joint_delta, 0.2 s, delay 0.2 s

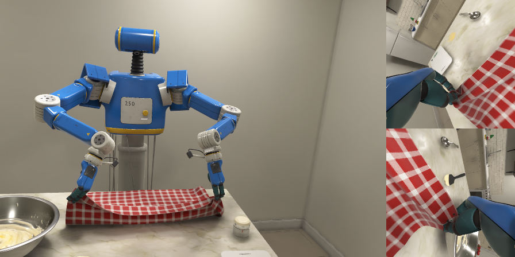R joints 69 46 -77 85 43 -86 48, 642 -245 122, -21 -54 -82, 98 -6 -21, 0, tips 15 43 125, 22 50 126, 2 48 124. L joints 58 54 -60 82 51 -74 38, 661 287 129, -21 24 -95, -98 -3 21, 0, tips 18 -48 122, 21 -61 124, 4 -46 125. Torso joints 764. Base. Camera 1777 -112 672, -94 24 -23, 22 97 8

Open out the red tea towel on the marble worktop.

R488388474288459596455500t505536481i496474487m503490495 L502396475313441612455500t501474484i499517493m502511493 T499 B500500500
